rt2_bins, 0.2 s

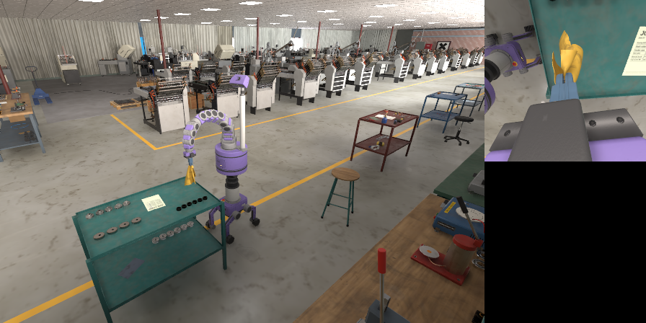R 583 117 289, 0 1 -100, 100 0 0, 2. Base. Camera 1655 1844 1256, -63 -64 -43, -71 70 0

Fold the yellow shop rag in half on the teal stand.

0 128 128 128 128 128 128 255 156 125 123
